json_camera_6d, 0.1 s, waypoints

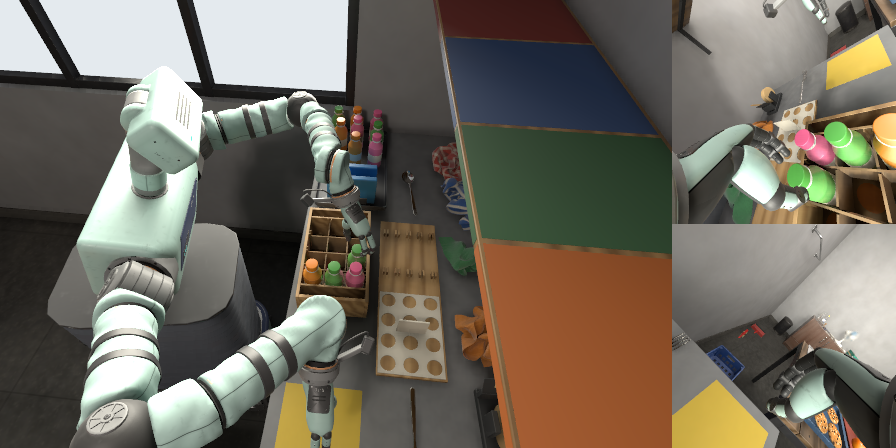R -21 349 623, -2 73 68, -8 68 -73, 11, tips 13 27 105, 18 51 105, 3 52 105. L 49 50 883, 2 63 78, -65 -59 49, 42, tips 13 -12 104, 18 -66 105, 3 -67 105. Base. Camera 1645, 1 -63 -77
{"right": {"position": [-0.021, 0.349, 0.623], "rotation": [0.996, 0.070, -0.046, -0.081, 0.680, -0.729], "gripper": 0.011, "thumb": [0.013, 0.027, 0.105], "index": [0.018, 0.051, 0.105], "middle": [0.003, 0.052, 0.105]}, "left": {"position": [0.049, 0.050, 0.883], "rotation": [-0.761, 0.513, -0.396, -0.648, -0.587, 0.486], "gripper": 0.042, "thumb": [0.013, -0.012, 0.104], "index": [0.018, -0.066, 0.105], "middle": [0.003, -0.067, 0.105]}, "base": [0.000, 0.000, 0.000]}

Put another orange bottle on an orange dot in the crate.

{"right": {"position": [-0.021, 0.349, 0.623], "rotation": [0.996, 0.070, -0.047, -0.082, 0.678, -0.731], "gripper": 0.011, "thumb": [0.012, 0.027, 0.105], "index": [0.017, 0.051, 0.105], "middle": [0.004, 0.051, 0.105]}, "left": {"position": [0.052, -0.008, 0.899], "rotation": [-0.761, 0.513, -0.396, -0.648, -0.587, 0.485], "gripper": 0.042, "thumb": [0.013, -0.011, 0.104], "index": [0.018, -0.066, 0.105], "middle": [0.003, -0.067, 0.105]}, "base": [0.000, 0.000, 0.000]}
